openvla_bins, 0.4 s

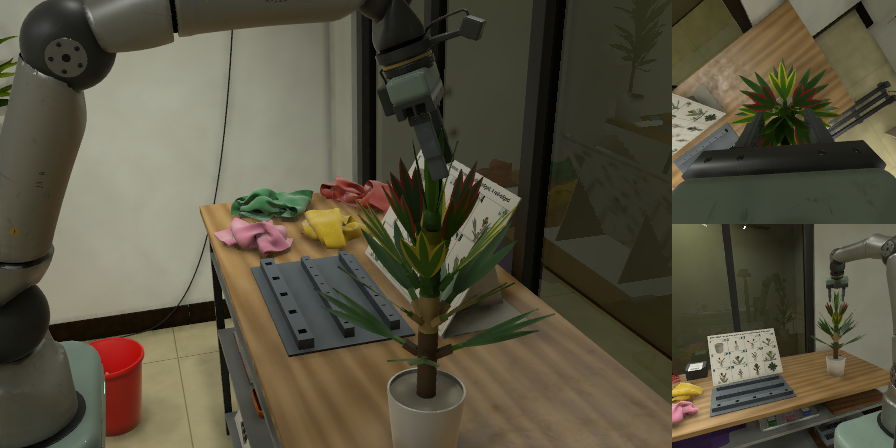R 133 -78 895, 35 90 26, -24 35 -90, 57. Base. Camera 703, -2 -93 -37

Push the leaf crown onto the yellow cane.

128 132 130 128 128 128 110 128 128 128
